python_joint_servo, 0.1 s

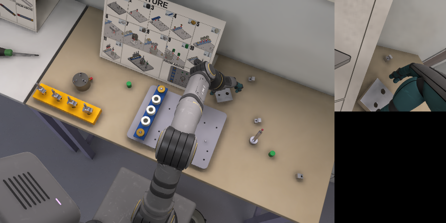R joints -2 29 6 92 -47 48 88, 571 -23 39, 0 1 -100, 61 -79 -1, 78, tips 13 -6 104, 18 85 105, 4 85 105. Torso joints 476. Base. Camera 9 -63 1126, 34 16 -93, 44 -90 1
arm.servo_j([-0.039, 0.506, 0.097, 1.612, -0.827, 0.842, 1.544])
arm.gripper.move(0.078)
arm.move_thumb(0.013, -0.006, 0.104)
arm.move_index(0.018, 0.085, 0.105)
arm.move_middle(0.004, 0.085, 0.105)
torso.move(0.476)
base.move(0.000, 0.000, 0.000)

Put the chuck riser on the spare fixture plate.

arm.servo_j([-0.042, 0.507, 0.095, 1.617, -0.831, 0.837, 1.551])
